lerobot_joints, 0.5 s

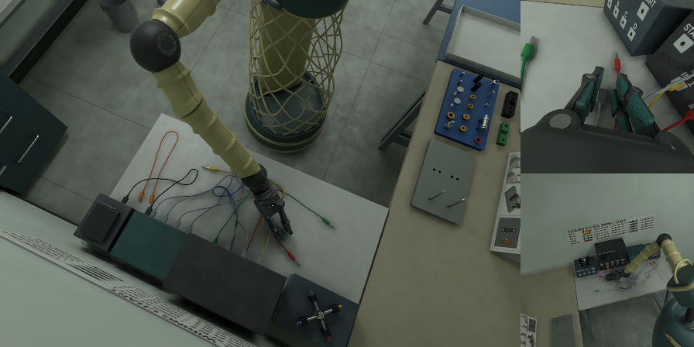R joints 99 52 32 94 -30 24 141, 853 -424 45, 80 18 -57, 22 -97 0, 24. Torso joints 831. Base. Camera 983 -580 1175, -30 13 -95, 34 94 2
{"j1.pos": 99.1, "j2.pos": 52.0, "j3.pos": 31.7, "j4.pos": 94.2, "j5.pos": -29.9, "j6.pos": 24.0, "j7.pos": 140.5, "grip.pos": 21, "t1.pos": 831.1, "forward.pos": 0.0, "left.pos": 0.0, "turn_left.pos": 0.0}

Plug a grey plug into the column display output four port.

{"j1.pos": 97.0, "j2.pos": 51.7, "j3.pos": 32.9, "j4.pos": 93.2, "j5.pos": -30.8, "j6.pos": 24.4, "j7.pos": 141.1, "grip.pos": 21, "t1.pos": 831.1, "forward.pos": 0.0, "left.pos": 0.0, "turn_left.pos": 0.0}
